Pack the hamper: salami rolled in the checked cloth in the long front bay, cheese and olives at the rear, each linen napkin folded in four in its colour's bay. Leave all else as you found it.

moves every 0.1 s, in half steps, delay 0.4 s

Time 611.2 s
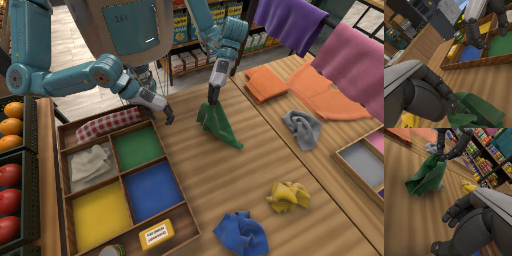C557 R477627336508600498596492475038t515520624i521573626m504573626e381601349 L522618352495599484526516595000t515457623i519445625m505448624e525614440

hold
hold
hold
hold
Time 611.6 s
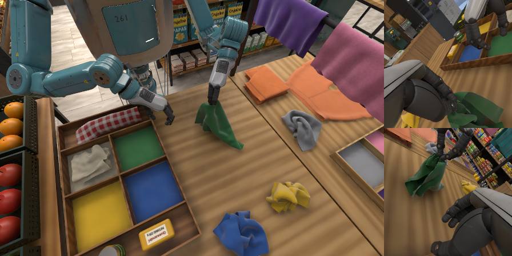C557 R477627336508600498596492475038t515520624i521573626m504573626e381601349 L522618352495599484526516595000t515457623i519445625m505448624e525614440

hold
hold
hold
hold
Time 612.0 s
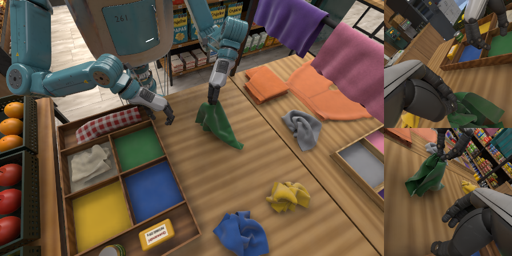C557 R477627336508600498596492475038t515520624i521573626m504573626e381601349 L522618352495599484526516595000t515457623i519445625m505448624e525614440

hold
R502498499499502498500 L500496500500494500500
R503496501499506498500 L502490499498486501500
R504494503501510497500 L502484499497478499500e507498505
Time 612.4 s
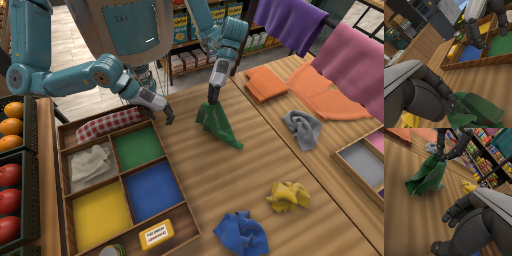C557 R477627336508600498596492475038t515520624i521573626m504573626e381601349 L522618352495599484526516595000t515457623i519445625m505448624e525614440

R504494503498512496500 L504480498497474499500e508498503
R506494503498514496500 L504480498497472499500e498500496
R506494503498514496500 L502480499500470500500m500505497
R506492503498514496500 L502478499500470500500e498496492
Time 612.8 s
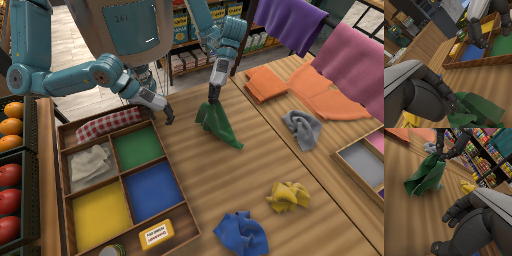C557 R477627336509600497595491472038t515520624i521573626m504573626e381602350 L522617352496599483519517597000t515457623i519445625m505448624e525614441

R505494504499514498500 L504478498497470499500e509492495
R506494503499512498500 L504478500497470499500e505492493
R506494503498512496500 L504478498497470499500e494494485
R506492503498514496500 L501478497497470499500e500490482
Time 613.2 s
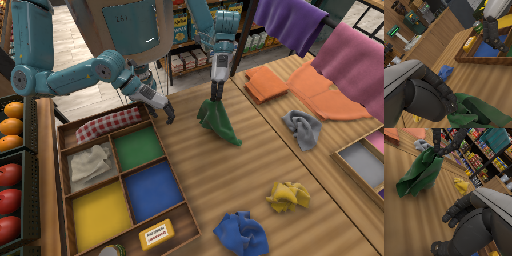C557 R479625337511599495592488462038t515520624i521573626m504573626e382604351 L523613351500598482498518598000t514457623i519445625m504448624e524614439

R504492503498514496500 L502480499500470500500e512484485
R505494502498514496500 L506480499500470500500e517478485
R506494503499512498500 L504478498497472499500e516478483
R505496504499510498500 L502482499497476499500e507484483
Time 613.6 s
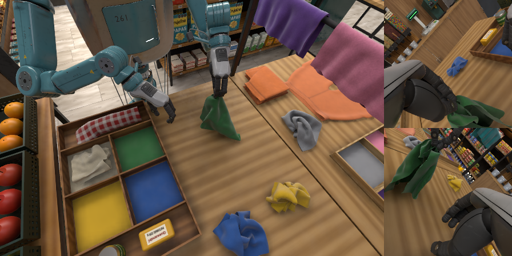C557 R480624337513599493587485454038t515520624i521573626m504573626e385605353 L524608351505598481476520595000t514457623i519445625m504448624e525612437

R503496501499508498500 L502488499500482500500
L502494499
L500498500500498500500
R501500502
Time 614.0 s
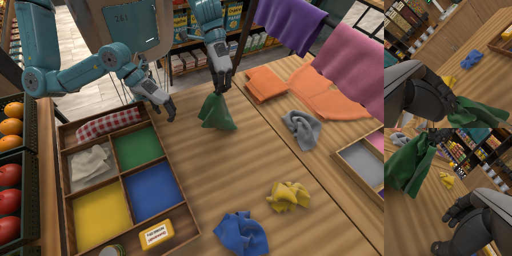C557 R481622338514599491582483445038t515520624i521573626m504573626e387607354 L525603351509598481456521587000t514457623i519445625m504448624e528608433

hold
hold
hold
hold
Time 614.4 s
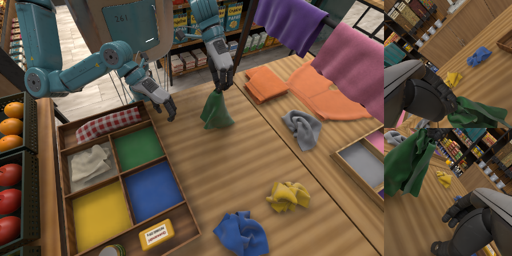C557 R481622338514598490580483443038t515520624i521573626m504573626e387607354 L525602351510598482451521585000t514457623i519445625m504448624e527608432

hold
hold
hold
hold
